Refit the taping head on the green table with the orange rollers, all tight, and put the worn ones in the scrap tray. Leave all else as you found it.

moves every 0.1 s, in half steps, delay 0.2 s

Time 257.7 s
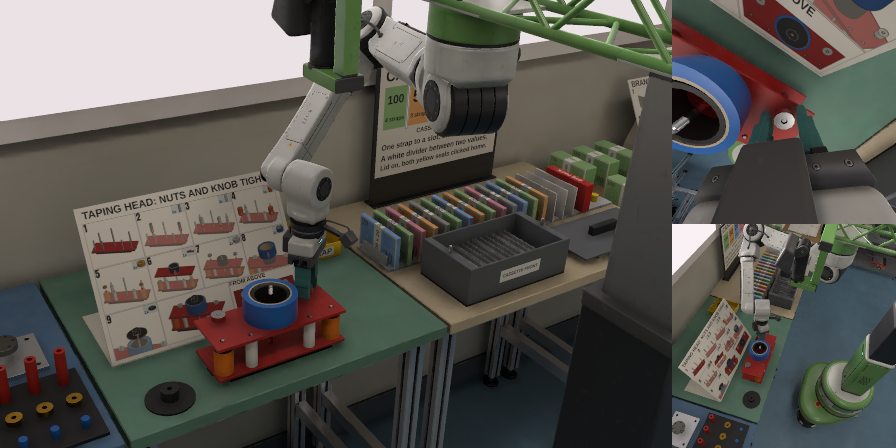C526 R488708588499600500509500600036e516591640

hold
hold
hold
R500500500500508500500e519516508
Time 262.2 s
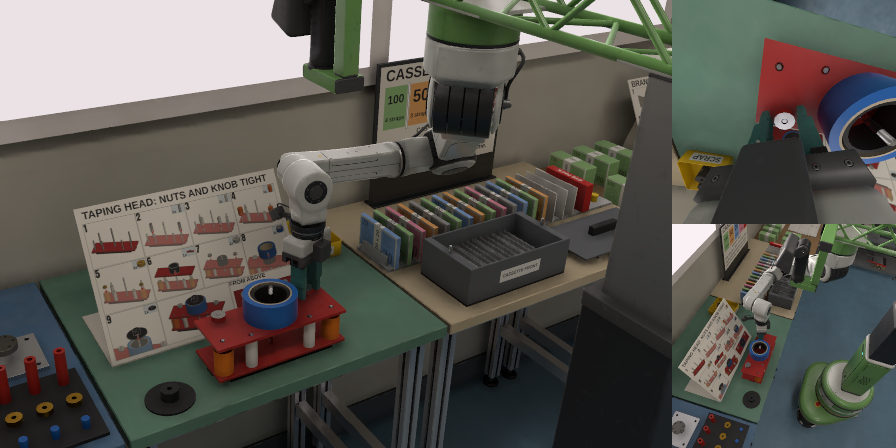C526 R488708588500600501461501408036e556640634

R500500500498380499500
R500498500498380499500e457434526
R500498500500378500500
R500498500500378500500
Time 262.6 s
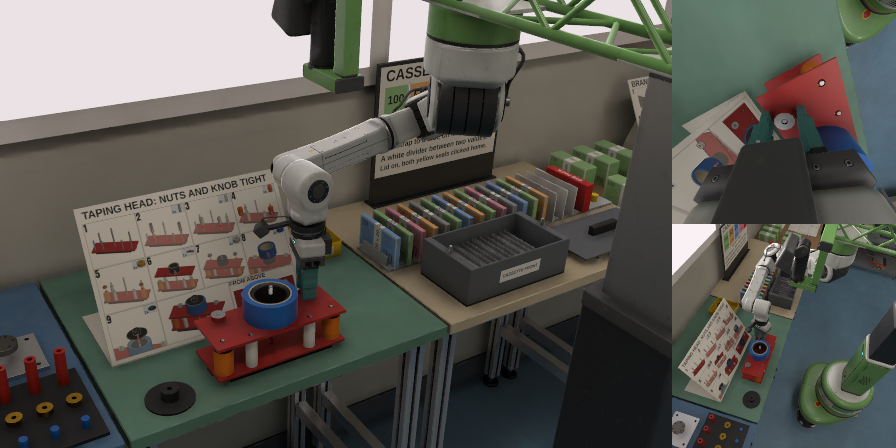C526 R488708588500600501545500411036e547625641

R500500500498380499500
R500500500498380499500
R500500500500380500500e455442505
R500498500500380500500
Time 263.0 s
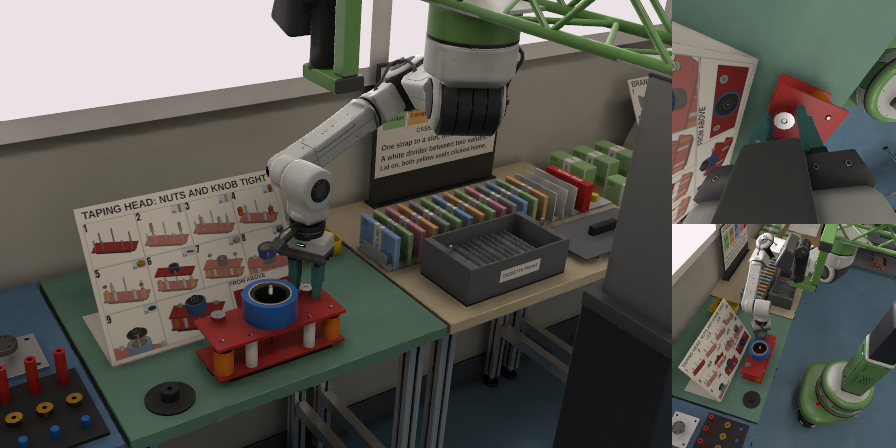C526 R488708588500600501597500478036e536611644

R501498498498380499500
R500498500498380499500
R500500500500380500500
R500500500500380500500
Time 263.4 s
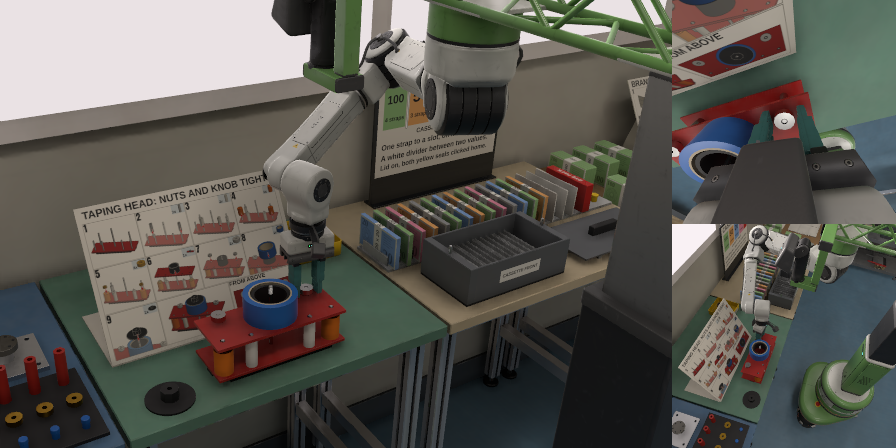C526 R488708588500600500580500560036e525599643

R501498498500380500464e449454481
R500498500500410500500
R500500500498456499500
R500500500
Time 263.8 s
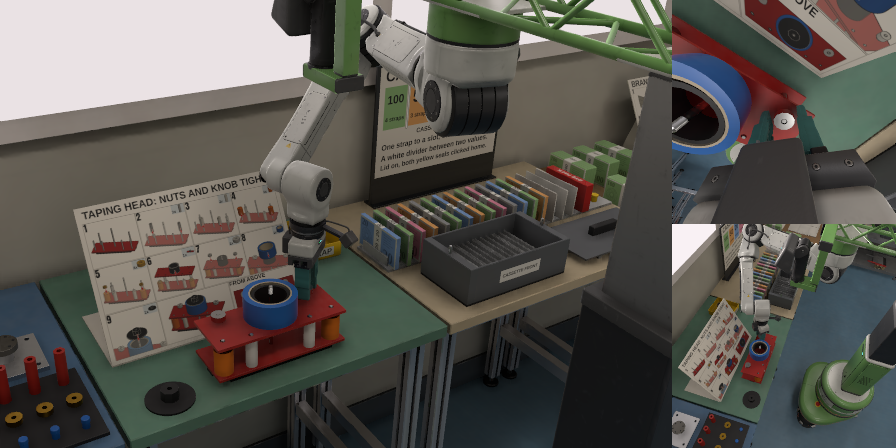C526 R488708588500600500507500600036e515590639

hold
hold
hold
hold
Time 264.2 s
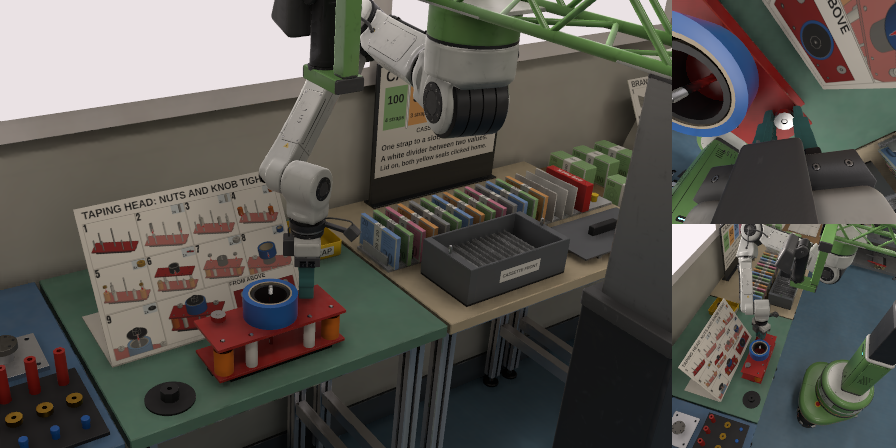C526 R488708588500600500497500600026e514589639

R500498500502548501500e548542522
R500498500502596501500
R500498500500620500500
R500498500500622500500e561562511
R500498500500622500500
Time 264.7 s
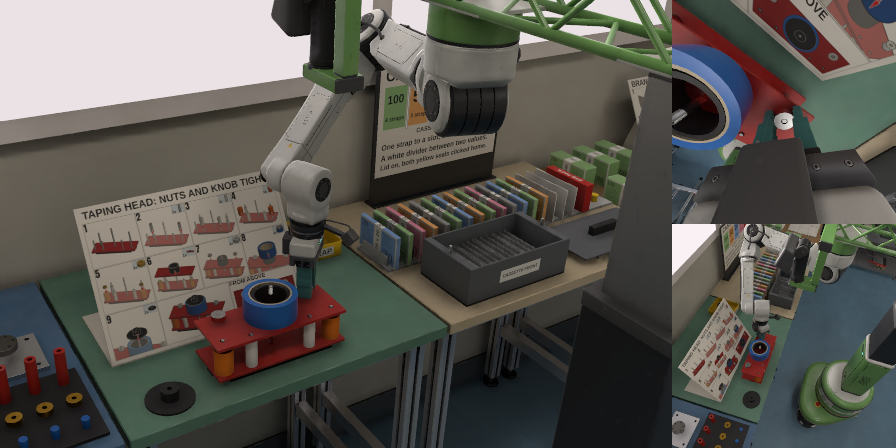C526 R488708588500600500539500592026e525599643

R500498500500620500500
R500498500500620500500
R500498500500622500500
R500498500500622500500e556566491
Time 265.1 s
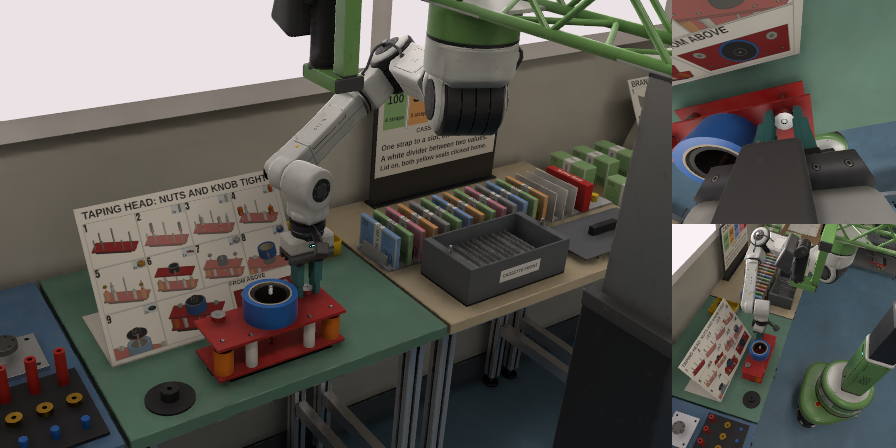C526 R488708588500600500596500529026e536612644

R500498500500620500500
R500498500500620500500
R500498500500620500500e551568477
R500498500500616500500
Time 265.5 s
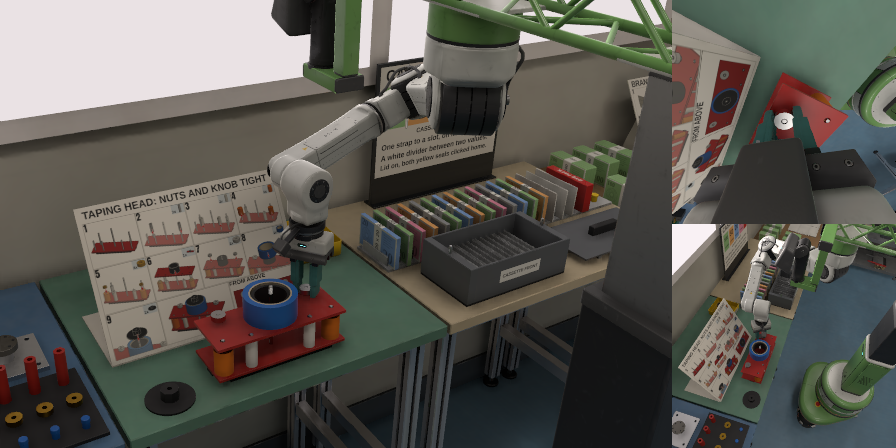C526 R488708588501600500584500445026e547625641

R500498500502612501500e536554477
R500498500502614501500
R500498500502618501500
R500498500502620501500
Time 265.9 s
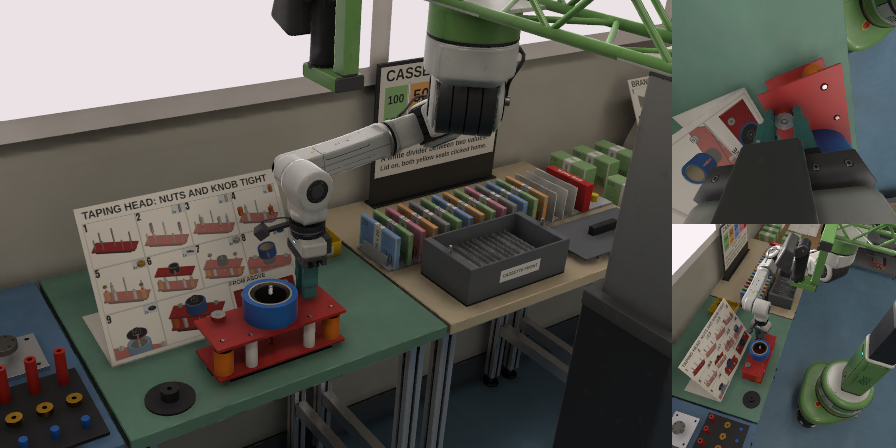C526 R488708588501600500515500401026e555638635

R500498500502620501500
R500498500500620500500e533572443
R500498500500620500500
R500498500502620501500
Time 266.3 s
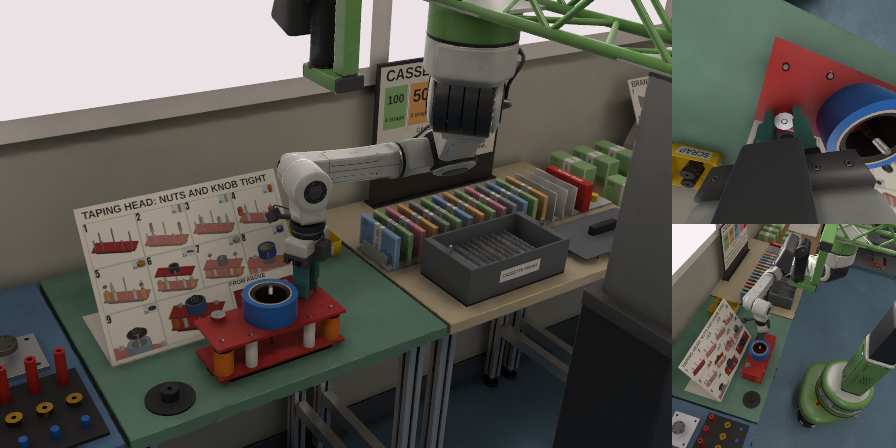C526 R488708588500600500435500424026e562652625

R500498500502620501500e522570425
R500498500500618500500
R500498500500614500510
R500498500499582502500e505532455
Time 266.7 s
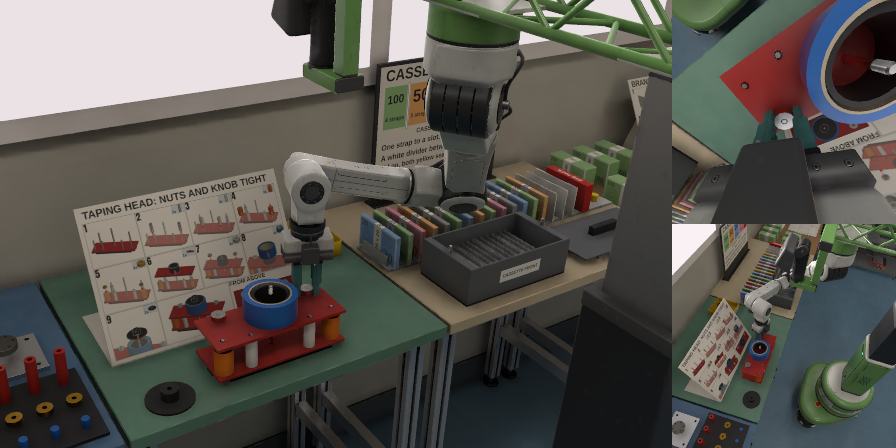C526 R488708588500600500400500501026e566667610

R500498500499538502500
R500498500500510500500
hold
hold
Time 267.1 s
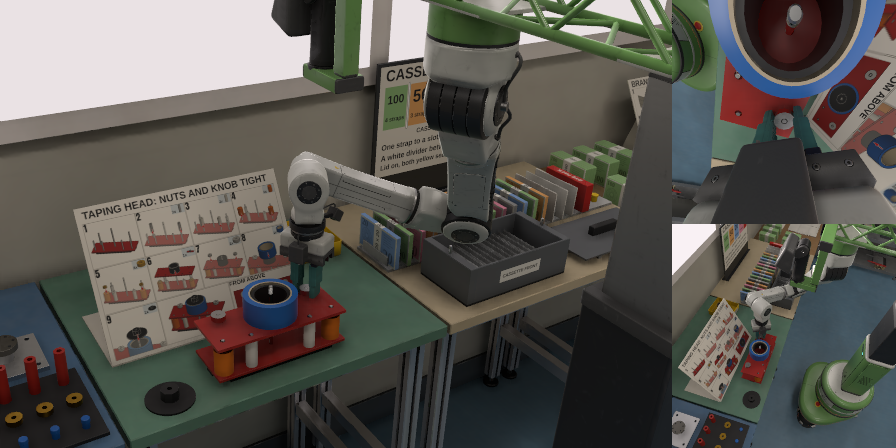C526 R488708588500600500412500547035e567671604

R500500500
R500500500500468500500
R500500500500422500500
R500500500500390500500e492440577
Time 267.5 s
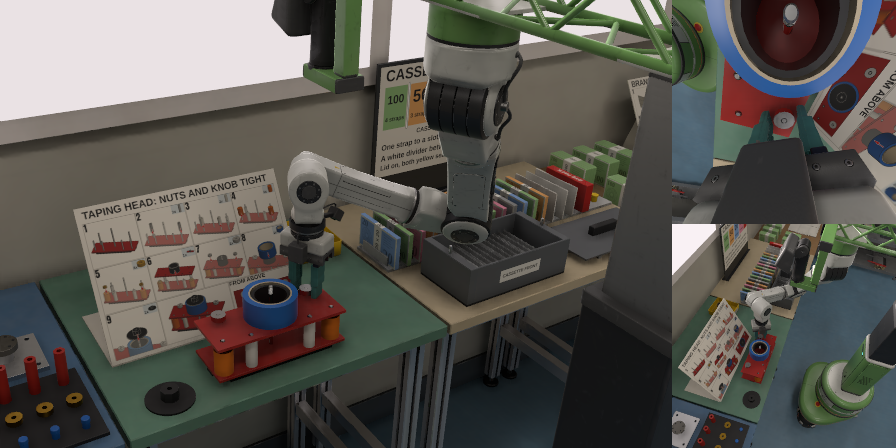C526 R488708588500600500411500546036e567670606

R500500500500380500500
R500498500500380500500
R501498498500380500500e477430567
R501498498497380500500
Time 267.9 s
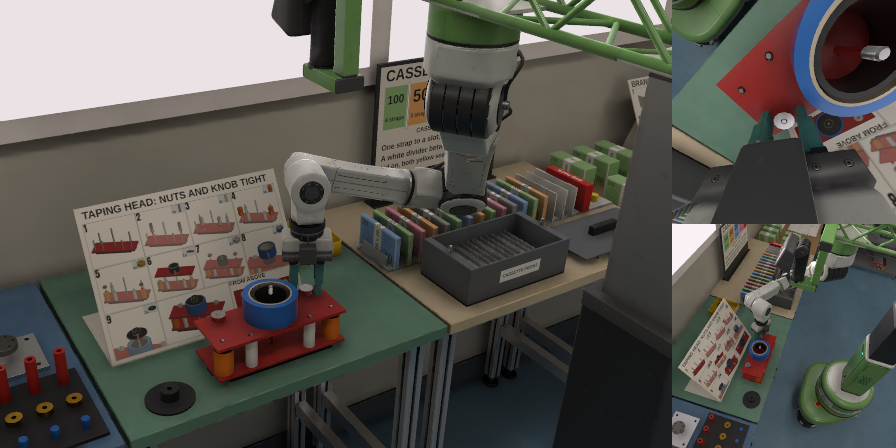C526 R488708588500600501404501470036e563656622

R500500500498380499500
R499500502500380500500e465428549
R500498500500380500500
R501498498498380499500
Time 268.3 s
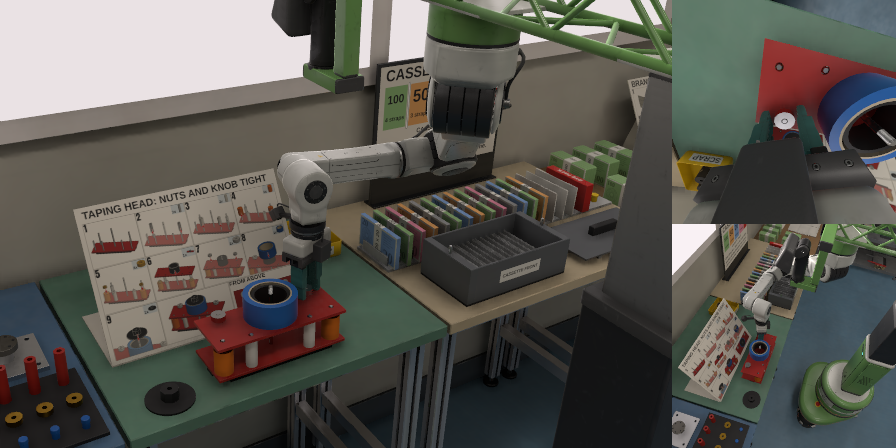C526 R488708588500600501461501408036e556641634

R501500498498380499500e458432532
R500500500497380500500
R500498500499380502500
R500498500500378500500e453434518
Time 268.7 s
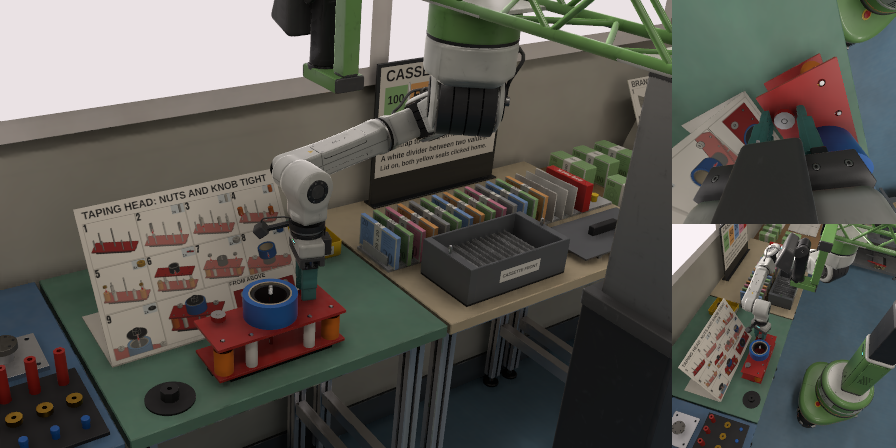C526 R488708588500600500545500411036e547626641

R500500500500378500500
R500500500498380499500
R500498500500380500500
R500498500500380500500e448440500
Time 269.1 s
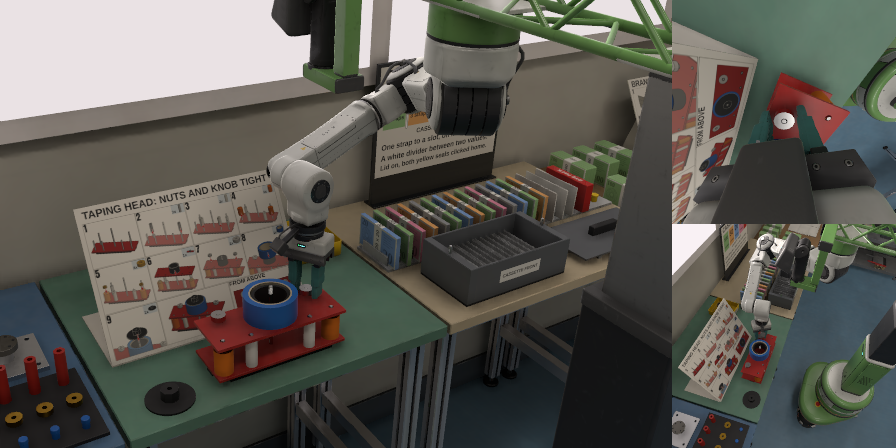C526 R488708588500600500598500478036e537612644

R501498498500380500500
R500500500498380499500
R500500500498380499500
R500498500500380500500
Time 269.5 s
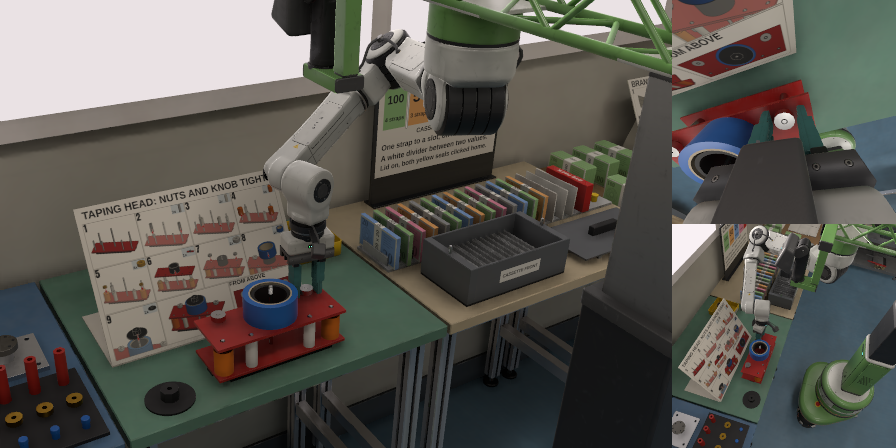C526 R488708588500600500580500560036e525600643

R501498498500380500464e443450479
R501498498500408500500
R500500500500456500500
hold
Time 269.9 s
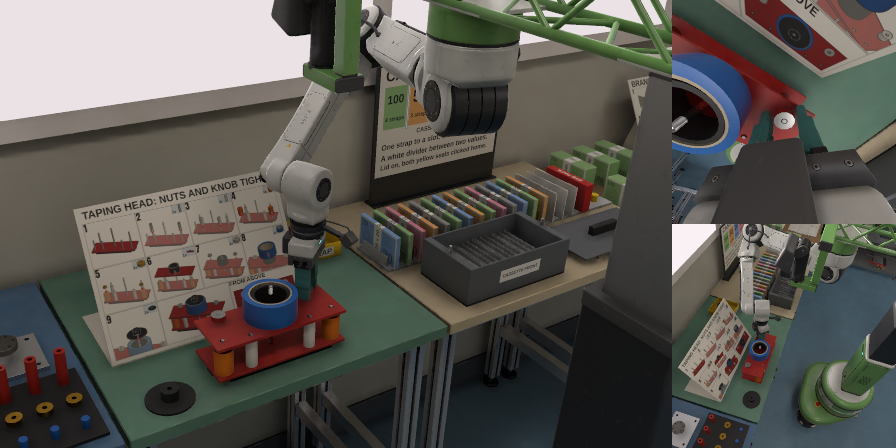C526 R488708588500600500507500600036e514590639

hold
hold
hold
hold
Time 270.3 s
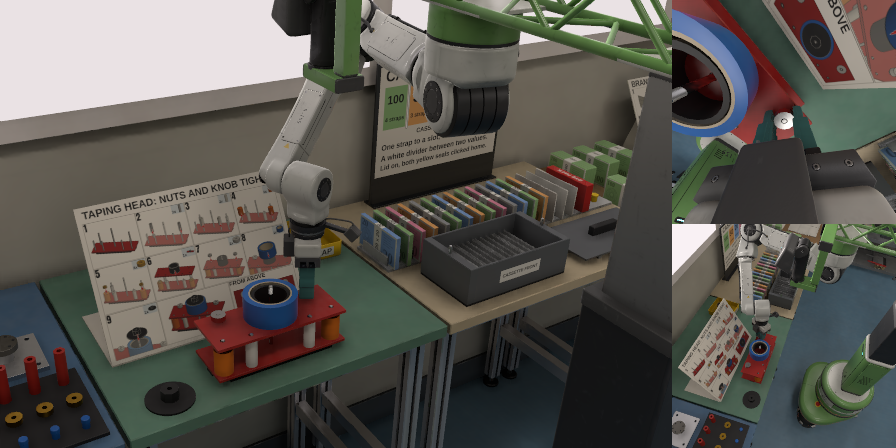C526 R488708588500600500497500600026e514589639

R500500500500544500500e551544521
R500500500500588500500
R500500500500608500500e568562521
R500500500500610500500
R500500500500610500500
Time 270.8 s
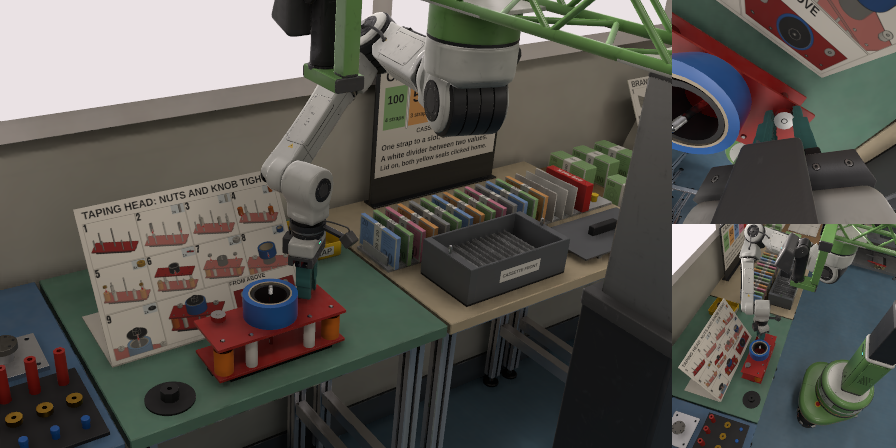C526 R488708588500600500545500590026e524599643

R500500500500608500500
R500500500500608500500e555560502
R500500500500610500500
R500500500500610500500
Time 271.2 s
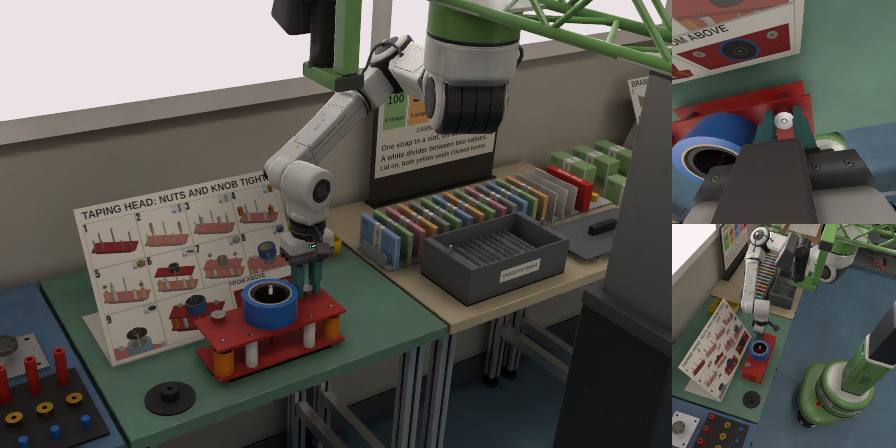C526 R488708588500600500595500532026e535610644

R500500500500608500500
R500500500500608500500
R500500500500608500500e549562483
R502500501500610500500
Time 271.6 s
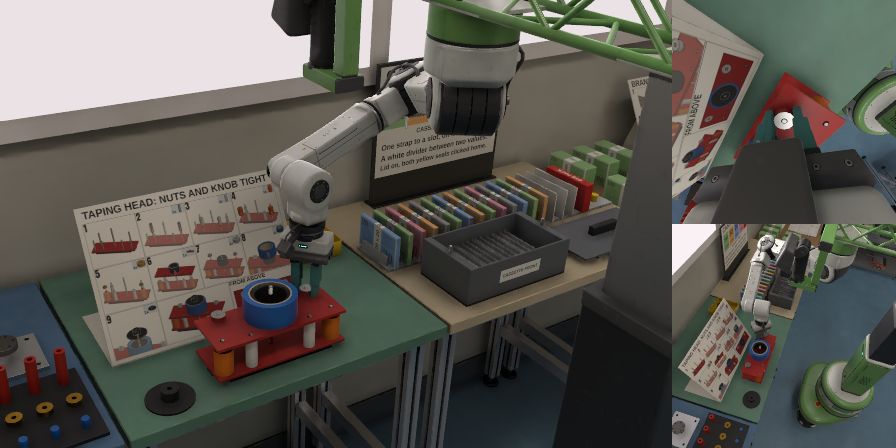C526 R488708588500600500589500455026e544622642

R502500501500610500500
R502500501500608500500
R500500500500608500500e532550476
R500500500500608500500
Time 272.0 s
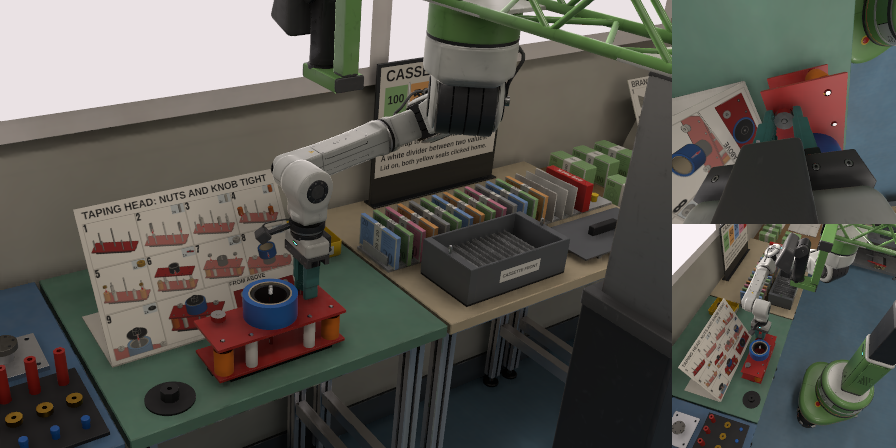C526 R488708588500600500531500405026e553635637

R502500501500608500500
R502500501502610501500e535566454
R502500501500606500500
R500498500500584500500
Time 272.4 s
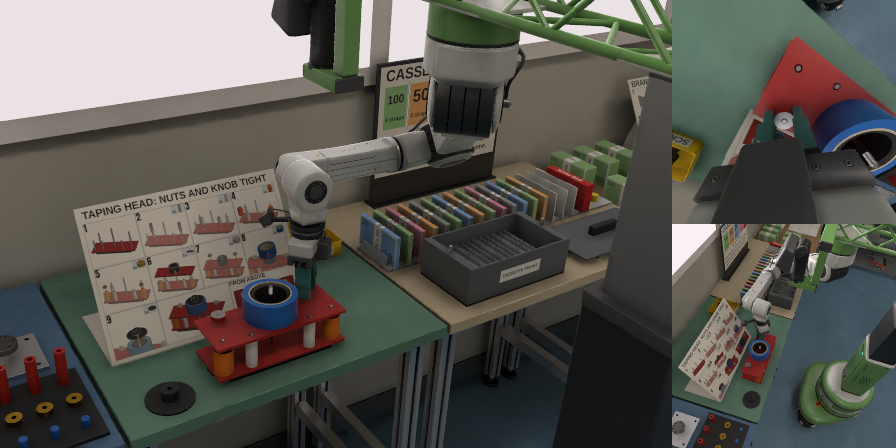C526 R488708588500600500454500411026e560647630

R500498500500560500500
R500498500500548500500
R500498500500544500500e506516485
R500498500500544500500e499496504
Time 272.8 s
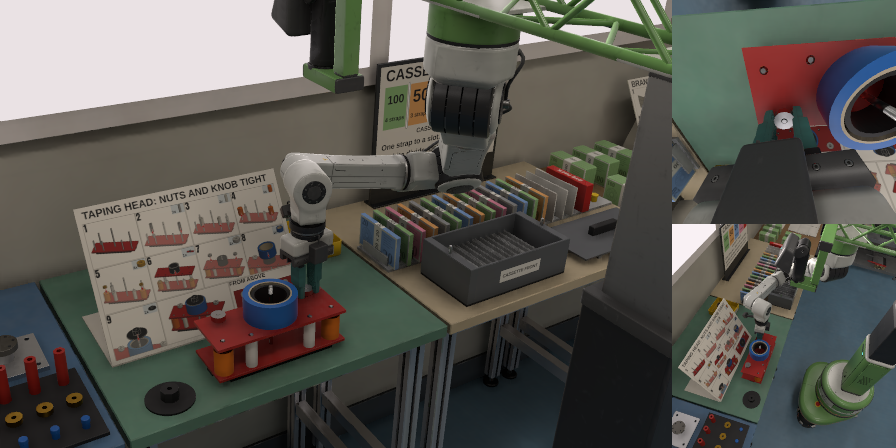C526 R488709588500600500417500444026e563655623

R500498500500544500500e498494506
R500498500500546500500e500500500
R500498500500546500500e499498502
R500498500500546500500
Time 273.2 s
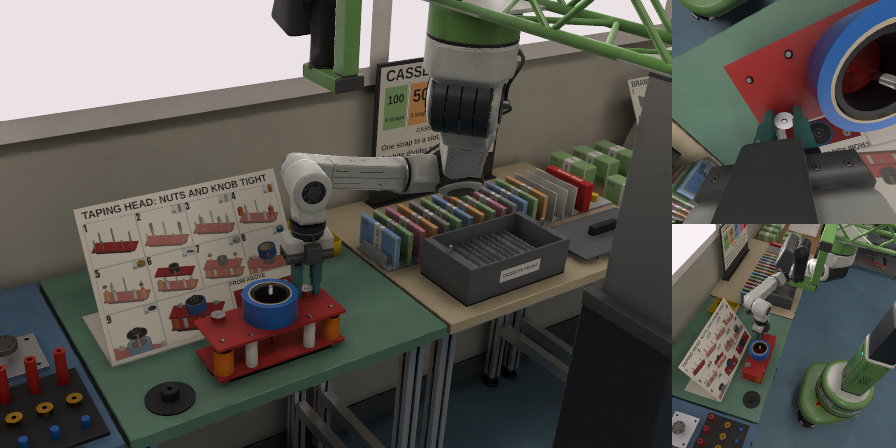C526 R488709588500600500404500474026e564655623

R500498500500544500500e500502500
R500498500500534500500e498494506
R500500500500494500500e501502498
hold
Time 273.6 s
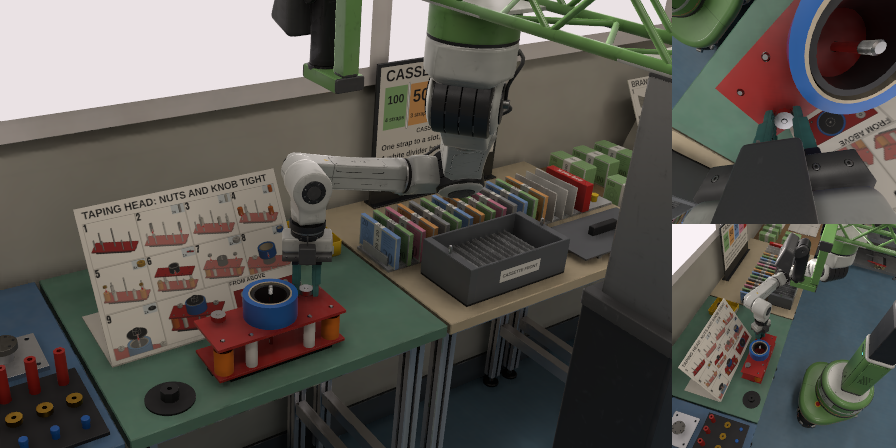C526 R488709588500600500400500502026e563655623

hold
hold
hold
R501500498500496500514
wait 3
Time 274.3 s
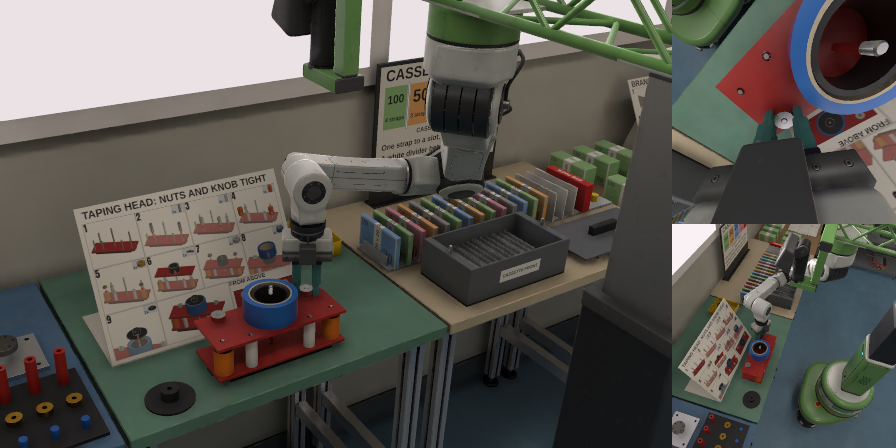C526 R488709588500600500400500495026e564656622

hold
hold
hold
hold
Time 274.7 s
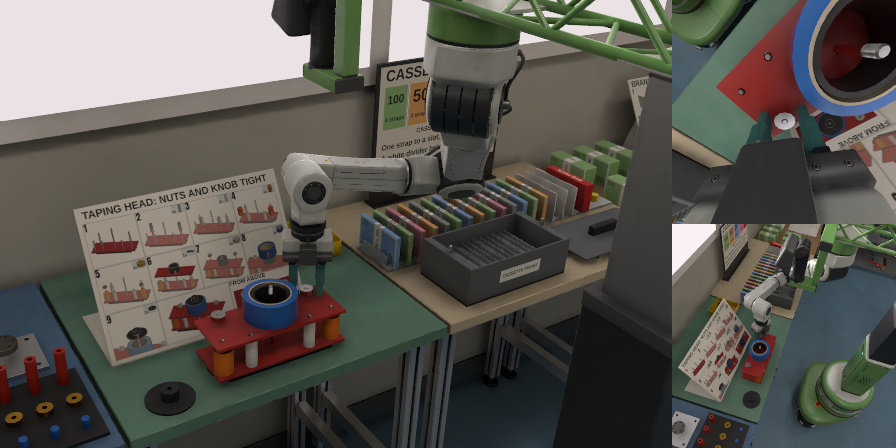C526 R488709588500600500400500494040e564656622

R500484500
R500464500e488476521
R500434500e473440552
R499414502500500500510e460414567
R497416498500496500500e457416558
